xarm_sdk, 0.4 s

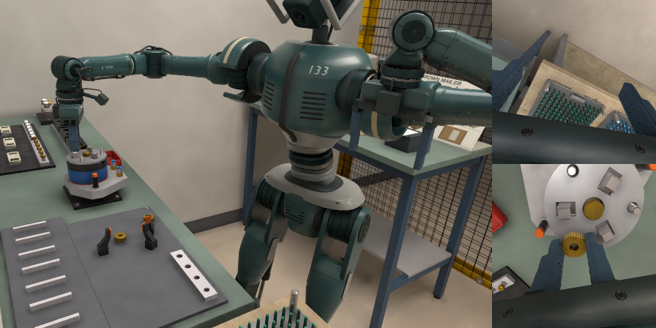R 424 -501 138, 0 0 -100, 57 82 0, 26. L 253 291 302, 0 0 -100, 0 100 0, 110. Base. Camera 934 519 536, -72 -58 -38, -64 76 6
right.set_servo_cartesian([424.4, -501.4, 137.9, -180.0, 0.1, 145.0])
right.set_gripper_position(198)
left.set_servo_cartesian([252.7, 290.8, 301.9, -179.9, 0.0, -179.9])
left.set_gripper_position(850)
base.move(0.0, 0.0, 0.0)

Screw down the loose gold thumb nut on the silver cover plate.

right.set_servo_cartesian([424.4, -501.3, 137.9, -180.0, 0.1, 94.9])
right.set_gripper_position(3)
left.set_servo_cartesian([252.9, 290.9, 301.8, -179.9, 0.1, -179.9])
